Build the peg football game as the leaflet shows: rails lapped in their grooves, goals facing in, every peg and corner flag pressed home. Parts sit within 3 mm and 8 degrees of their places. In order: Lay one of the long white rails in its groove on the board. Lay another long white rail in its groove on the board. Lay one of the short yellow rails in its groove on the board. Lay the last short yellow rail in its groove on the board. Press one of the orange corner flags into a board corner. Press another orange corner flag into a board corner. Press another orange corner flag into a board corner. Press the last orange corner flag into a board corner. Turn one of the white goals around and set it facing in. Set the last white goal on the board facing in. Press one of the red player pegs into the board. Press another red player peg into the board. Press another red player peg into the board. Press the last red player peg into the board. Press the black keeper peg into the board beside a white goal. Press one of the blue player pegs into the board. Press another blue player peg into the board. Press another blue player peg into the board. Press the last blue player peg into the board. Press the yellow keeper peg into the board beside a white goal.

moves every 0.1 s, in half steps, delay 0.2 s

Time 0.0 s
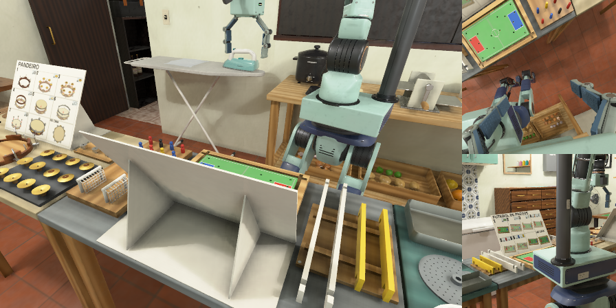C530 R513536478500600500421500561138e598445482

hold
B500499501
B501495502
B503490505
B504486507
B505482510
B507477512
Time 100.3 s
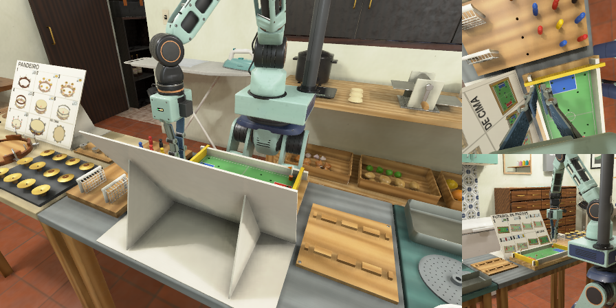C530 R460589402500600499542501591015e517462435

R406500541500500500504
R406500542
R407502539
R407502539
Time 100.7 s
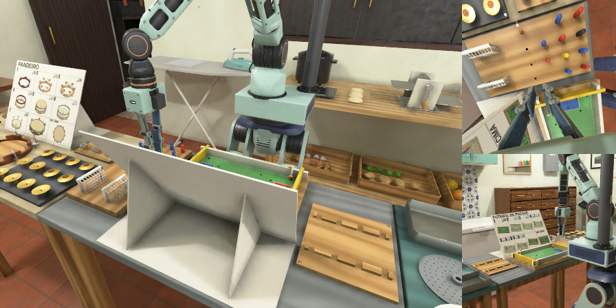C530 R440589410501600500542500591019e505466435

R404502543
R404502543
R410506537501500502504
R434528525
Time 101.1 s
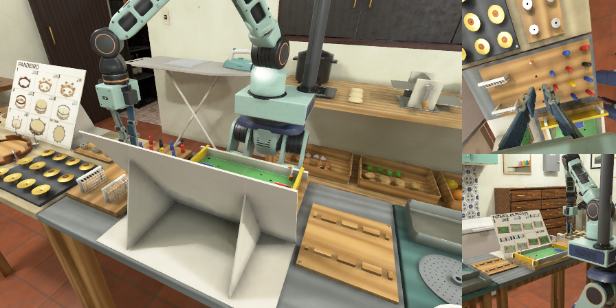C530 R419590419501600500542500591019e491473436

R461552516
R483552507
R497538502
R502518499
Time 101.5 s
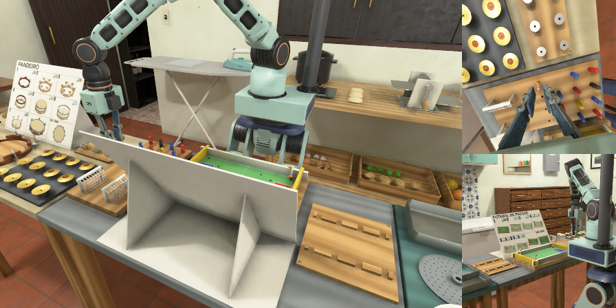C530 R409598423501600500542499591023e481482436

R502506499498500501497
hold
hold
hold
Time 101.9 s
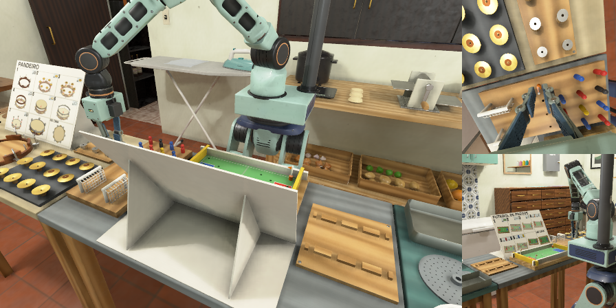C530 R409600423500600500542500591020e481482436

hold
R500498500500500500495
R500498500500502500480
hold
hold
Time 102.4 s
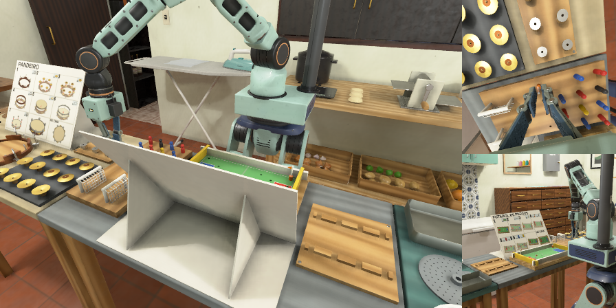C530 R409600423500600500542500591004e481482436

hold
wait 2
R500492500
R500480500
R497460499
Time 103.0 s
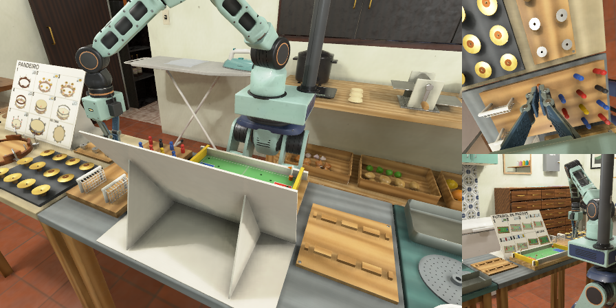C530 R409600423500600500543500590004e481482436

R500446500
R522444501502498499500
R546450503
R570470505500500500500
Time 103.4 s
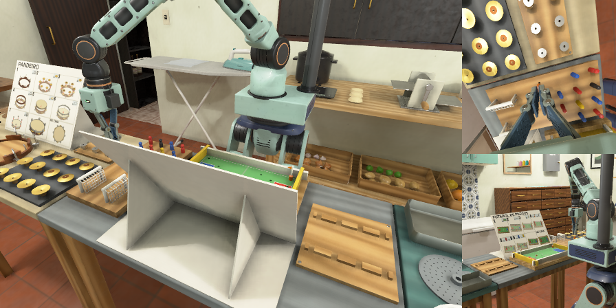C530 R409591423500600499543500590004e485476438

R585490506
R588500508
R587502509
R587502509
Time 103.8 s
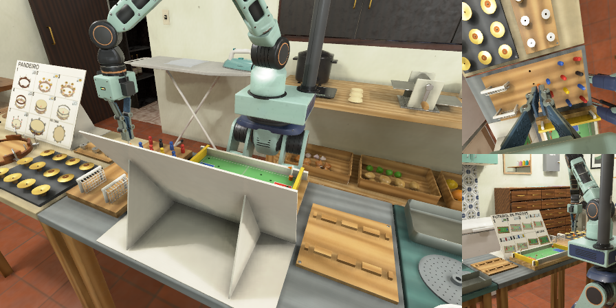C530 R425586424500600499542501591004e498465441

R587502506
R588500508
R585500510
R583502511
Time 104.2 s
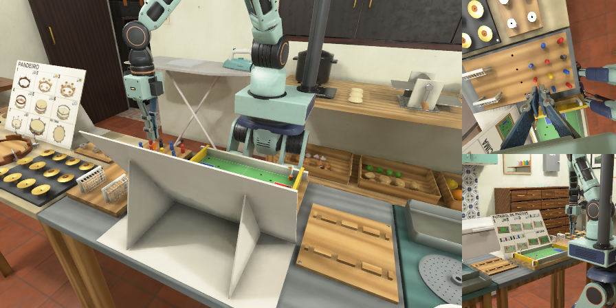C530 R444586426500600499542501591004e509457447

R587504509
R588502508
R589502510
R587506509
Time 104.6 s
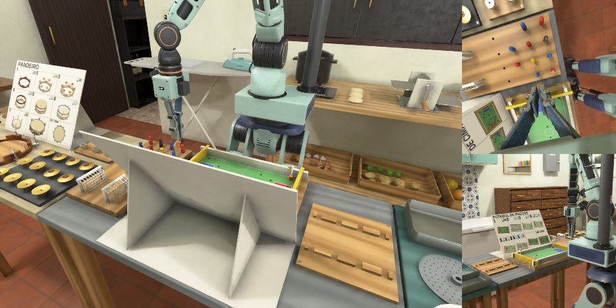C530 R463586429500600499542501591004e519452454

R580512509
R553530503
R526546501
R506540499
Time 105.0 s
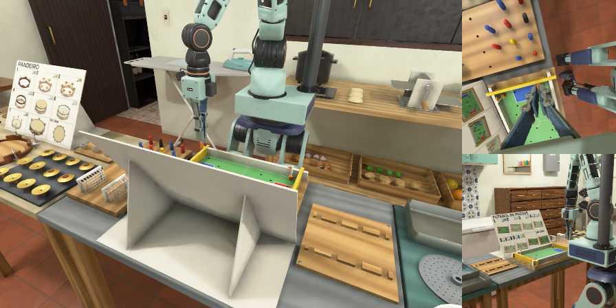C530 R481589431500600500542501591004e525449459

R500526500
hold
hold
R500500500
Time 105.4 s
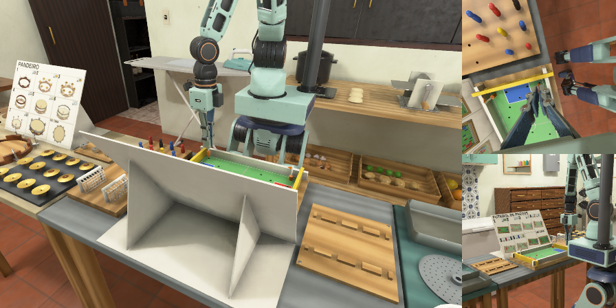C530 R482596431500600500542500591003e522451453

hold
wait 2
R498502501
hold
hold
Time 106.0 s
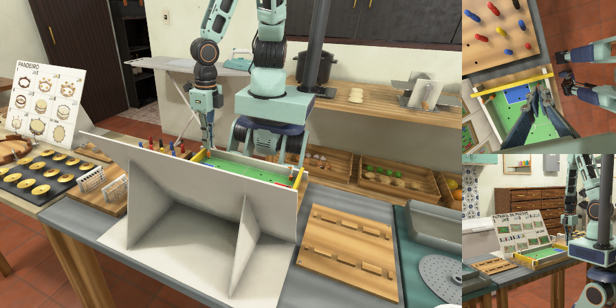C530 R482596431500600500542500591004e522451453

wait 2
R501502502
R503502501
R503502501
R503502501
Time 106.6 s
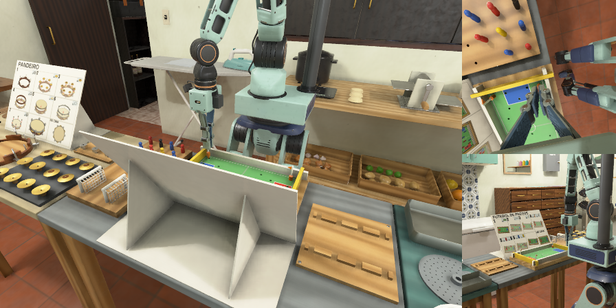C530 R482597431500600500542500591004e522452453

R501504502
R501504502
R501504502
R501504502
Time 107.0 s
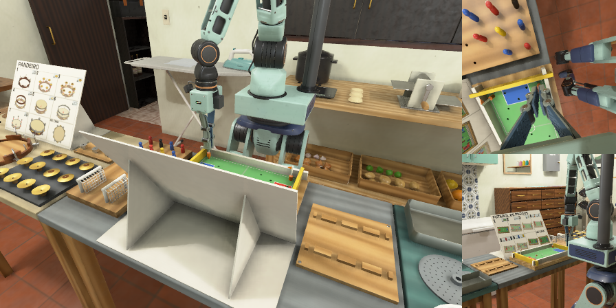C530 R482597431500600500542500591003e521452453

R501506502
R500506500
R500506500
R500508500
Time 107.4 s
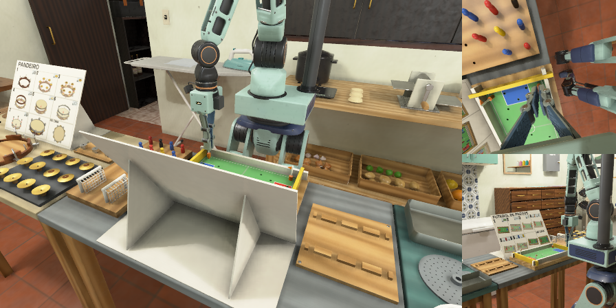C530 R482598431500600499542501591003e521452452

hold
R500508500
hold
R500508500
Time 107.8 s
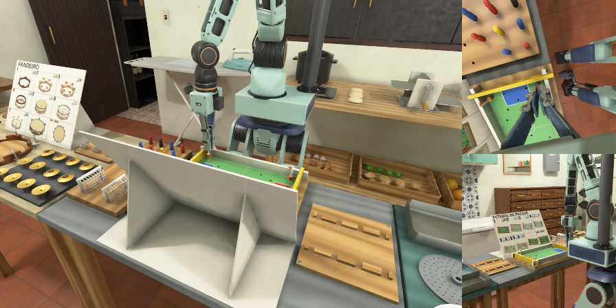C530 R482598431500600499542500591003e521452452

R500508500
R500508500
hold
R500506500
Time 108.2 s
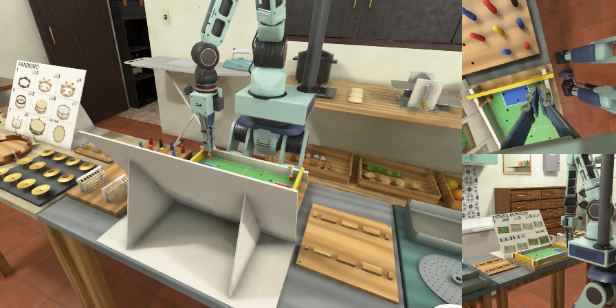C530 R482599431500600500542500591003e520453451

R501508502
hold
R501510502
hold
